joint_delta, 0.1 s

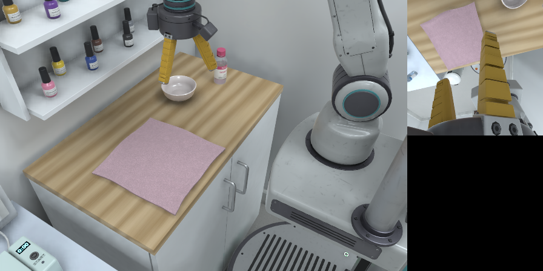R joints -16 16 102 62 16, 423 102 1066, 0 0 -100, 0 -100 0, 101. Torso joints 494. Camera 19 666 1505, 38 -62 -68, -85 -53 0

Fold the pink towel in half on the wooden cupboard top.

R500501499500500460
